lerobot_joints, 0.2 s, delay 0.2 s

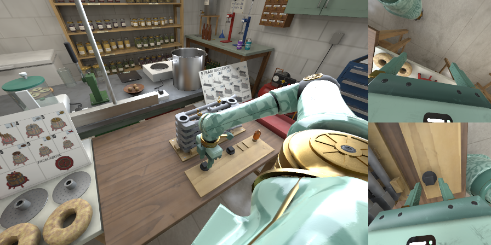R joints 89 85 -113 125 91 -76 -7, 320 -388 53, 0 1 -100, -95 30 1, 44. L joints -14 82 46 134 160 -147 101, 298 399 289, -1 -1 -100, -1 100 -1, 110. Torso joints 308. Base. Head -46 40. Camera 137 -61 581, 53 -55 -65, -72 -69 0
{"right_j1.pos": 88.8, "right_j2.pos": 85.5, "right_j3.pos": -113.0, "right_j4.pos": 125.5, "right_j5.pos": 90.9, "right_j6.pos": -75.9, "right_j7.pos": -6.7, "right_grip.pos": 40, "left_j1.pos": -14.3, "left_j2.pos": 81.6, "left_j3.pos": 46.1, "left_j4.pos": 134.1, "left_j5.pos": 160.5, "left_j6.pos": -146.6, "left_j7.pos": 101.0, "left_grip.pos": 100, "t1.pos": 307.9, "forward.pos": 0.0, "left.pos": 0.0, "turn_left.pos": 0.0, "pan.pos": -46.1, "tilt.pos": 40.4}

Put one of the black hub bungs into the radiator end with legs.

{"right_j1.pos": 85.6, "right_j2.pos": 82.9, "right_j3.pos": -114.3, "right_j4.pos": 122.8, "right_j5.pos": 86.4, "right_j6.pos": -71.2, "right_j7.pos": -2.1, "right_grip.pos": 40, "left_j1.pos": -14.3, "left_j2.pos": 81.6, "left_j3.pos": 46.2, "left_j4.pos": 134.1, "left_j5.pos": 160.5, "left_j6.pos": -146.6, "left_j7.pos": 101.1, "left_grip.pos": 100, "t1.pos": 307.9, "forward.pos": 0.0, "left.pos": 0.0, "turn_left.pos": 0.0, "pan.pos": -46.1, "tilt.pos": 40.4}
